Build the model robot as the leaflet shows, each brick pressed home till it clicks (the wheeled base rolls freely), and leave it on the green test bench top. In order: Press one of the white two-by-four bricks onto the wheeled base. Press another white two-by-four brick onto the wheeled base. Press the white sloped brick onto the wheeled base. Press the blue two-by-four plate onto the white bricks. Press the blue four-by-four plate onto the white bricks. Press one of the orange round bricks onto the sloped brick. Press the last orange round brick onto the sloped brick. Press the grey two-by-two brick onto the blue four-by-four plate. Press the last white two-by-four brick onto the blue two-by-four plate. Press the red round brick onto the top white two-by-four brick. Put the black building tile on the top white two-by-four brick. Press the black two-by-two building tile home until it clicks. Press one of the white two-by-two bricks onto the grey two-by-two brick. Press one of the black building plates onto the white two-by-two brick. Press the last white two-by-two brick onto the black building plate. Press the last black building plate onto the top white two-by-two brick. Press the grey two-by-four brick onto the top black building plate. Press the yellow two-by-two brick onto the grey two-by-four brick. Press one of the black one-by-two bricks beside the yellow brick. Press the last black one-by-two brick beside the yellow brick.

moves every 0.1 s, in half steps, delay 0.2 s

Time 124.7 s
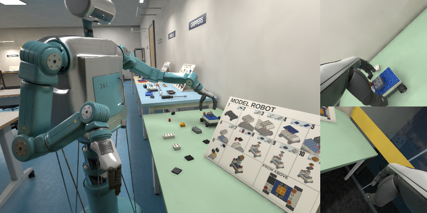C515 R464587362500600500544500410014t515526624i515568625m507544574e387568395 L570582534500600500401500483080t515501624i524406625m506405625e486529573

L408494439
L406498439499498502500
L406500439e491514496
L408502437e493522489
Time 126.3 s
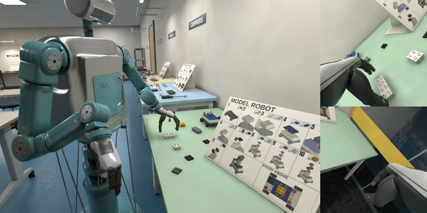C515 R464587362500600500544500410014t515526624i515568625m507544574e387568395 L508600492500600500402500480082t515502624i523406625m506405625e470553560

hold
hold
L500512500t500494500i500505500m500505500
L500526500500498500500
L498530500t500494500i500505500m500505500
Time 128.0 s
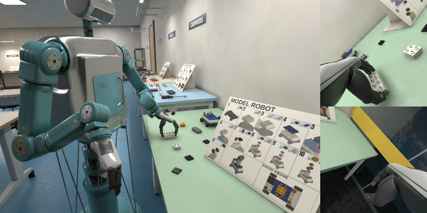C515 R464587362500600500544500410014t515526624i515568625m507544574e387568395 L508603492500600500402500479057t515488625i524416625m506416625e470553560

L542426518
L559432529500502500500
L573446535
L584460541500502500500
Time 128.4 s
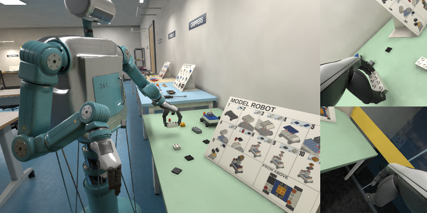C515 R464587362500600500544500410014t515526624i515568625m507544574e387568395 L516588496500600500402500480057t515488625i523416625m506416625e476547563

L592472545502502500500e528452528
L594480544e524456523
L594490544500502498500
L594496546
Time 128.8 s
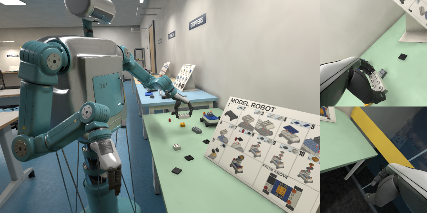C515 R464587362500600500544500410014t515526624i515568625m507544574e387568395 L535581506500600500402500482057t515488625i523416625m506416625e482538569

L594498546
L594502546500502500500
L594504546
L592506547500502498500
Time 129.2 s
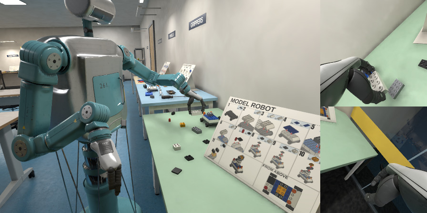C515 R464587362500600500544500410014t515526624i515568625m507544574e387568395 L556581516499600500401499483057t515488625i523416625m506416625e485533569

L589512544
L582518539501502498500
L566526531
L547530523
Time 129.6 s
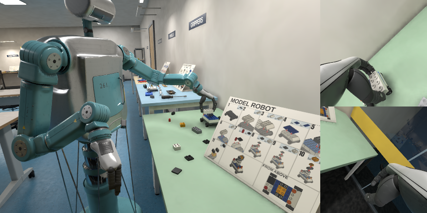C515 R464587362500600500544500410014t515526624i515568625m507544574e387568395 L575583525500600500401499484057t515488625i523416625m506416625e491533565

L526532512
L509530504
L502520500500502500500
hold
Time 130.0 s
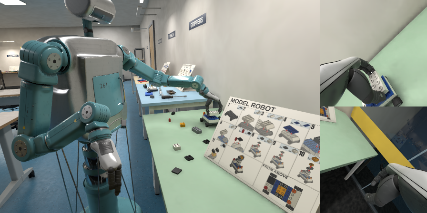C515 R464587362500600500544500410014t515526624i515568625m507544574e387568395 L582589529500600500401500485057t515488625i523416625m506416625e493535560

hold
hold
L498500499
L496502499
L496506499498502500500
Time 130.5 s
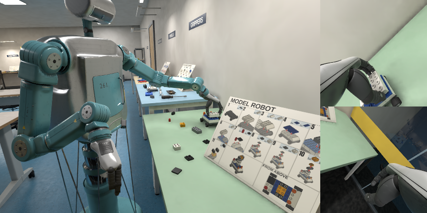C515 R464587362500600500544500410014t515526624i515568625m507544574e387568395 L582590529500600500401500486057t515488625i523416625m506416625e493535560

L498510499
L498512500500500500500
L500514500
L500514500
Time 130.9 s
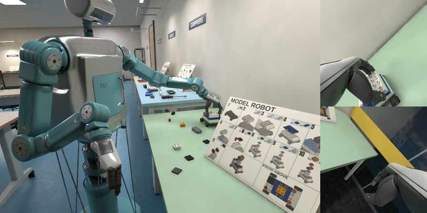C515 R464587362500600500544500410014t515526624i515568625m507544574e387568395 L581592528500600499401500486057t515488625i523416625m506416625e492536560

L500518500
L500522500
L498526500
L499530502
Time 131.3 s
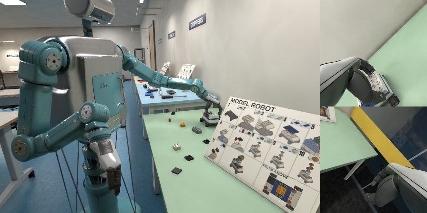C515 R464587362500600500544500410014t515526624i515568625m507544574e387567395 L581593528501600499401500486057t515489624i523417625m506417625e492536560

L497532503
L496530501
L496530501
L497532503
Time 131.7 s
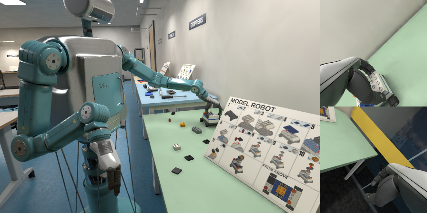C515 R464587362500600500544500410014t515526624i515568625m507544574e387567395 L581594528501600499401501486057t515490624i523418625m506418625e492537559

L497534503
hold
hold
L500512502500500502500t503464492i499516498m500515497
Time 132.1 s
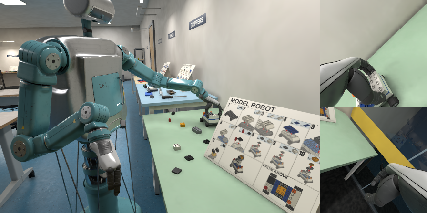C515 R463587362500600500544500410014t515526624i515568625m507544574e387567395 L582594528501600499401501486057t515490624i523418625m506418624e492537559

L497518503501500504500t501488499i500506500m500505499
L496518501t500501500i500499500m500499500
L494514500t500501500
L496508499t500501500i500499500m500499500
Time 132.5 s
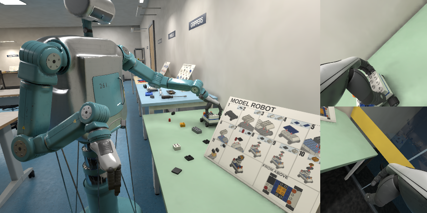C515 R464587362500600500544500410014t515526624i515568625m507544574e387568395 L582594528501600499401501486059t515491624i523418625m506418624e492537559

L498498499t500502500i500498500m500499500
L500486500t500506499i500495500m500495500
L500474500t501509500i500490501m500489501
L500468500t501505500i500493500
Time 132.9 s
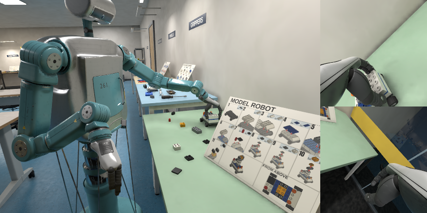C515 R464587362500600500544500410014t515526624i515568625m507544574e387568395 L581595528500600499401500486064t514494624i523415625m506415624e492537560

L500468500t501501500i500498500m500497500
L500480502t500498500m500502500
hold
hold
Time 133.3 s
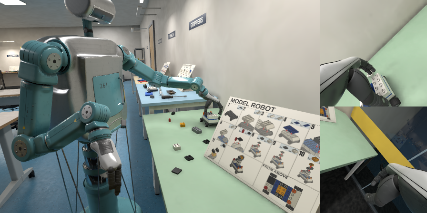C515 R464587362500600500544500410014t515526624i515568625m507544574e387568395 L581588528500600499401500486078t515499624i523408625m506406625e492535561

hold
Lt500501501i499498501m500506499
Lt500505501i497494501m499526491
Lt500510500i494490499m499541473
Lt500511499i493490498m500538457
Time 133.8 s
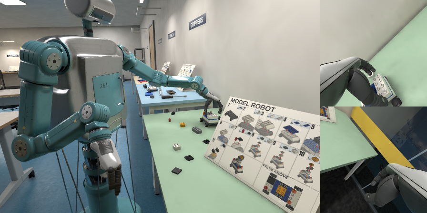C515 R464587362500600500544500410014t515526624i515568625m507544574e387568395 L581588529500600499401500486074t515501625i522405626m506418623e492535561

Lt500508498i495493498m501521465
Lm501507482
Lm501502493
Lm500501494
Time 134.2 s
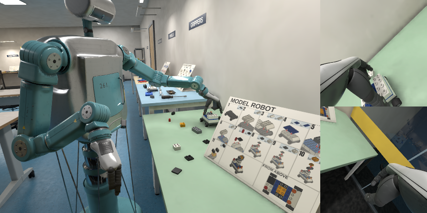C515 R464587362500600500544500410014t515526624i515568625m507544574e387568395 L581588528500600499401500486071t515511623i516394624m506456582e492535561

Lm500500495
hold
hold
hold
